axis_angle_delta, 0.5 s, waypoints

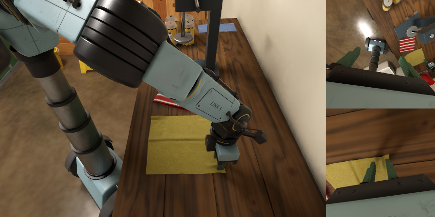R 221 -637 925, 0 0 -100, -65 -76 0, 28. L 422 -1 1375, 0 0 -100, 0 -100 0, 110. Camera -87 -791 1484, 43 55 -71, 74 -67 -7

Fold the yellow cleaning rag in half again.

right position: -0.1 -0.5 -1.0; rotation: 0.00 0.00 -1.00 2.8
left position: 0.0 0.0 -0.1
